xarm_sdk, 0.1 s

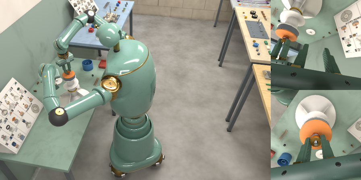R 462 2 1018, 0 0 -100, 55 83 0, 23. L 493 162 1073, 37 -52 -77, 81 58 0, 36. Base. Camera -220 1119 1992, 13 -72 -69, -98 -19 0
right.set_servo_cartesian([462.2, 1.8, 1018.5, 179.9, 0.0, 146.4])
right.set_gripper_position(180)
left.set_servo_cartesian([493.2, 162.3, 1073.0, -179.9, 39.6, 125.6])
left.set_gripper_position(279)
base.move(0.0, 0.0, 0.0)

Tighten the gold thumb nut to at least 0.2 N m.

right.set_servo_cartesian([462.1, 1.2, 1019.1, 179.9, 0.0, 145.8])
right.set_gripper_position(2)
left.set_servo_cartesian([493.1, 161.9, 1073.4, -180.0, 39.6, 125.6])
base.move(0.2, 0.0, 0.0)
